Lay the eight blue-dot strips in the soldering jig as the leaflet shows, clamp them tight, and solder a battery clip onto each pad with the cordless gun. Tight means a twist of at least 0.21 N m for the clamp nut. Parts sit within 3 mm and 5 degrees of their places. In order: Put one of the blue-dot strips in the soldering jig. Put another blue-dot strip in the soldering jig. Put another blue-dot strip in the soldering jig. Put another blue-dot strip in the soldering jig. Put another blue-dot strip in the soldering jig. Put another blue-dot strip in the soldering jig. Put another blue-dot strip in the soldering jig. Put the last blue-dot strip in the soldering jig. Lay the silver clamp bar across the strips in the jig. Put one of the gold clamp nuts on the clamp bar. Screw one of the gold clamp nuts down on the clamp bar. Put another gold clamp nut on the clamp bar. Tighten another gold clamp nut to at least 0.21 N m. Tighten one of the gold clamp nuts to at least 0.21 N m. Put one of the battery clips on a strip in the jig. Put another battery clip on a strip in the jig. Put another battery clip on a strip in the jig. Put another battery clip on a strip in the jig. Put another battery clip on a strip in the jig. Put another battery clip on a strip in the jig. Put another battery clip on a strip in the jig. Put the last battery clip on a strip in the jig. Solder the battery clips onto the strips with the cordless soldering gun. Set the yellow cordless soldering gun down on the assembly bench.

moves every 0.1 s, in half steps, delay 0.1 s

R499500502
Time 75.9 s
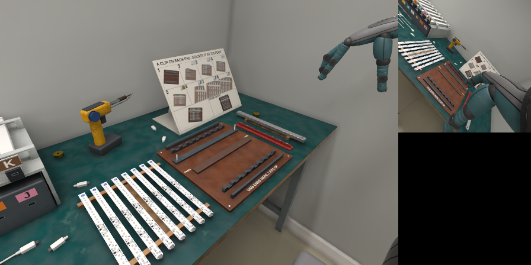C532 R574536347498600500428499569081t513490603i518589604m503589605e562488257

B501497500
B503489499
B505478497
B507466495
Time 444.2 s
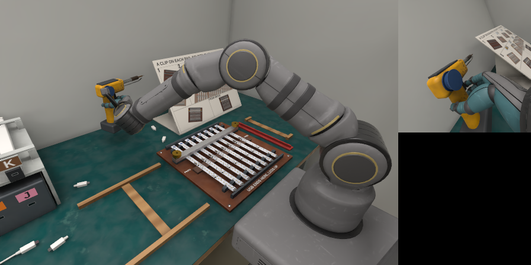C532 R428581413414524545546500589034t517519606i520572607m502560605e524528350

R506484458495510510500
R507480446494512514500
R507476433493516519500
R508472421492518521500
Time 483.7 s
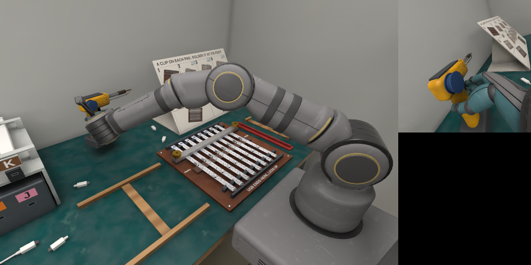C532 R418589402417533544549509587034t515520606i520572607m502561605e517539348

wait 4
R504496499
hold
hold
hold
R502494501499500498500
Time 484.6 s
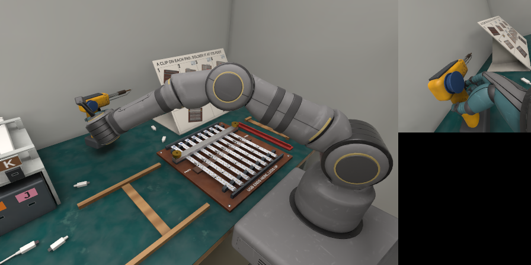C532 R418589402416533544549509587034t515520606i520572607m502561605e517539348

hold
hold
R502498501502500499500
R502504501
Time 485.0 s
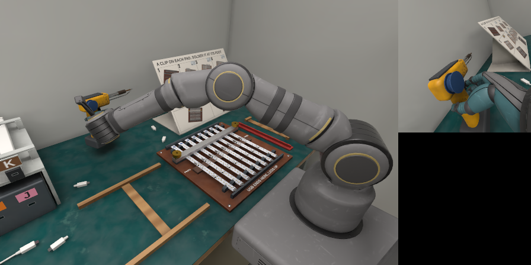C532 R418588402417534544549509587034t515520606i520572607m502561605e517539348

R504510501504498501500
R504512501506498500500
R504514499506498500500
R502514499506498500500
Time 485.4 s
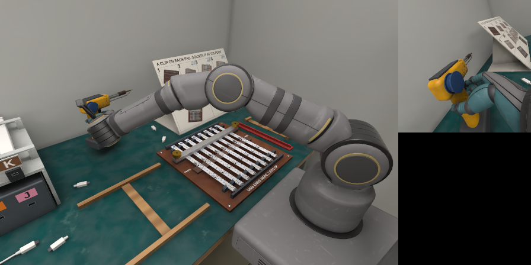C532 R418590402416533544548506587034t515520606i520572607m502561605e517540348

R502514499506498500500
R504514501506498500500
R504512501506498500500
R504512501506498500500
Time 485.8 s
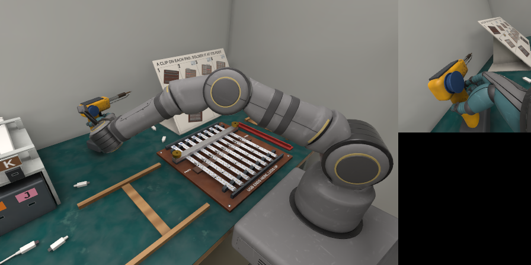C532 R418593402416531544547504588034t515520606i520572607m502561605e516541347

R504512501506498500500
R504510501
R504508501
R502506501
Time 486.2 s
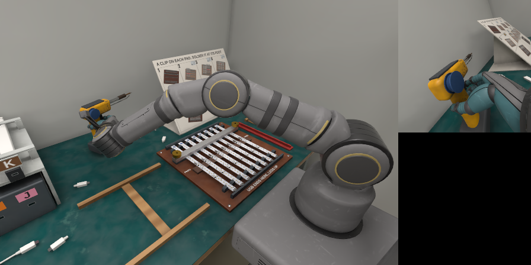C532 R418595402415530544547502588034t515520606i520572607m502561605e516542347

R502506501
R502504501
R502504501
R502504501
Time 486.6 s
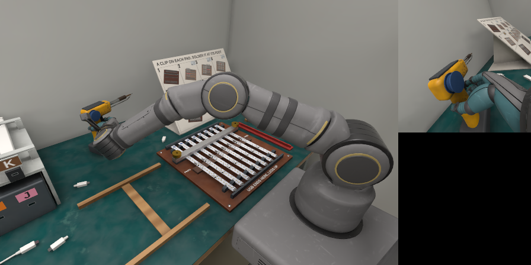C532 R418596402415530544547501588034t515520606i520572607m502561605e515543347

hold
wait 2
R502496501
hold
R501496502
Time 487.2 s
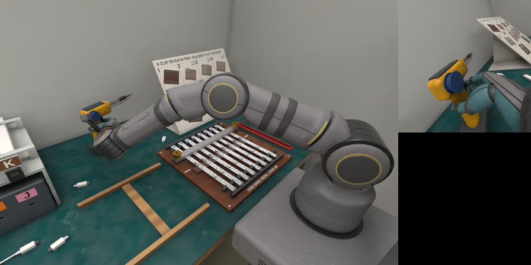C532 R418597402416530544547501588034t516520606i521572607m502561605e515543347

hold
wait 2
R502500501t501519496i499490500m501492498
Rt500502500i500499500m500499500
Rt500499500i500501500m500501500
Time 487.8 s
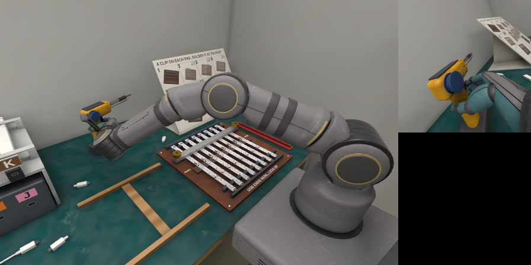C532 R418597402415530544547501588036t515518607i520573607m502561606e515543347

Rt500499500i500501501m500502500
R500498500t500500499i500499501m500503500
Rt500500499i500498501m500503500
Rt500493498i499503499m500509500
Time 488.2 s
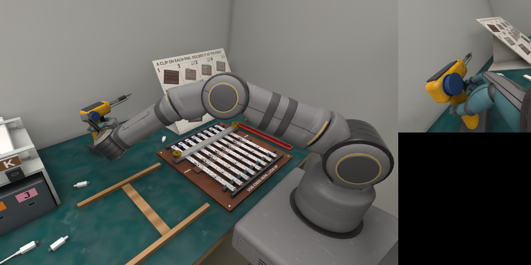C532 R419597402416530544547501588045t515514606i521580607m502564606e515543347

Rt499483497i498506498m501514499
Rt498476496i497509497m501518499
R500502500500500500500t498481499i496510497m501516500
Rt499491500i497509497m501510500
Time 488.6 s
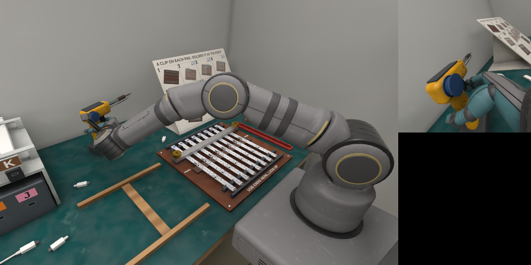C532 R418596402416530544547501588079t513493603i518588605m503581605e515543347

R500500500t499500501i497506498
R506496500i500501500
R517492495i501497501
R533486486
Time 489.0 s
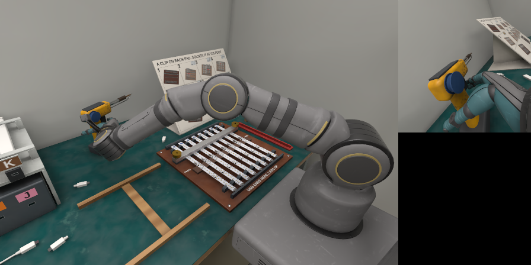C532 R419597402416530544547501588081t513493604i517591603m503586605e515543347

R555478475
R571468464
R585456456
R588440451
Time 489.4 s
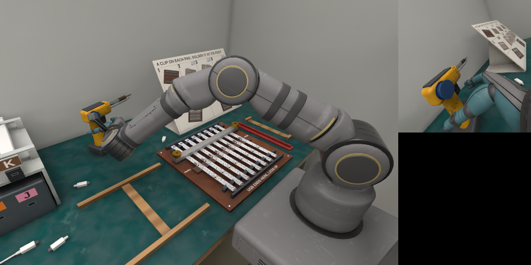C532 R428593397415530544547501588080t513493604i517586605m503586605e520531346

R587426449
R579418449
R570418454
R559428460
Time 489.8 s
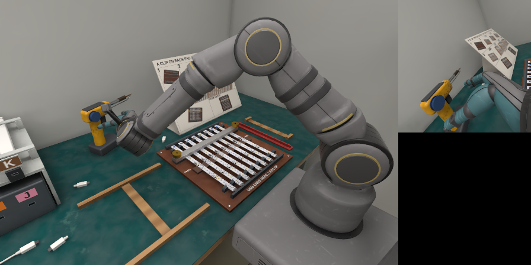C532 R440581389415530544546501589080t513493604i517586605m503586605e530517342

R545442470
R531458478
Ri500502499
R509488495i500501500
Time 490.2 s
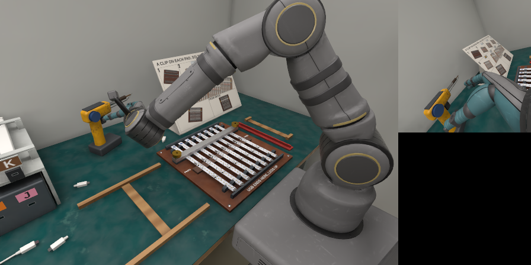C532 R446574385415530544547501588080t513493604i517586605m503586605e537510339

Ri501500500
hold
hold
hold
hold
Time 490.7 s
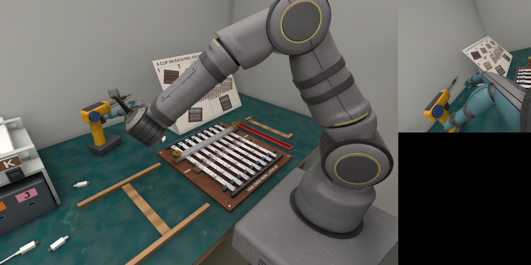C532 R446573385416530544547501588080t512493604i518586605m503586605e538510339

hold
R499500502
hold
hold
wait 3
